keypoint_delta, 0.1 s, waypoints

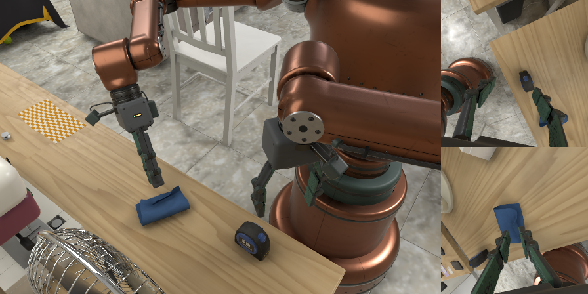R -157 648 560, 24 87 -42, -43 48 76, 23. L 113 550 414, 0 100 0, -97 0 -25, 85. Camera 1466, -1 71 71, 100 1 0

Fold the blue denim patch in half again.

R530497448460541562460513573 L500500500500500500500501500
